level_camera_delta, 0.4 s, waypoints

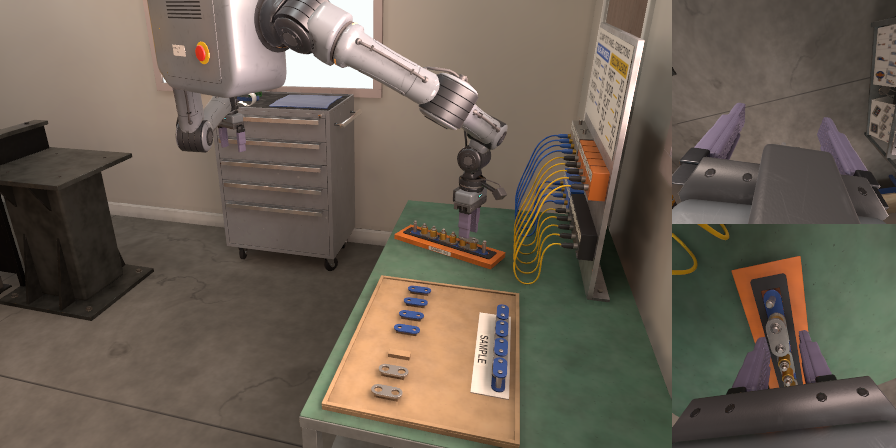R 348 618 1319, 1 100 0, -64 1 -77, 38. L -396 531 1917, 0 100 0, 73 0 -68, 94. Base. Camera 1539, -1 41 91, 100 2 0

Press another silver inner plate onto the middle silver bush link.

R460486421500493501504 L500500499500500500500 B500500500
